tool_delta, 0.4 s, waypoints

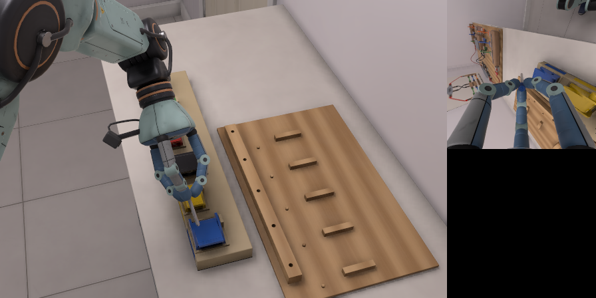R -59 648 519, 31 63 -71, 18 70 69, 7, tips 0 -11 146, 12 6 146, -9 6 146. Base. Camera 794, 0 73 69, 100 0 0

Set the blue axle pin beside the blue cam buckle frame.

R514481523516473484493t500509495i487493492m511493493 B500500500
